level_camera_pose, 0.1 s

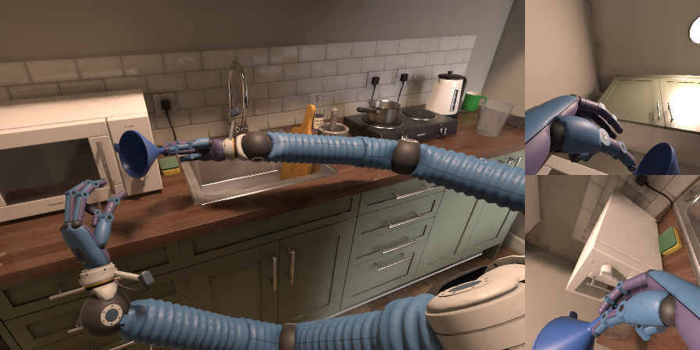R -249 328 712, -81 -15 -57, -58 36 73, 12, tips 16 28 145, 24 54 142, 7 54 142, -9 36 57. L -321 335 521, 11 -41 90, 53 79 30, 36, tips 15 -17 144, 23 -67 142, 6 -67 142, -9 -32 70. Camera 711, 0 49 87, 100 1 0
R438582428419485443442536573012t500500500i500500500m500500500r500500500 L420584380511459590553579530036t500500500i500500500m500500500r500500500

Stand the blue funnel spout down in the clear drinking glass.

R438581428418478447443542571000t502515499i497492497m500494497 L423584388511459590553579530036t500502499
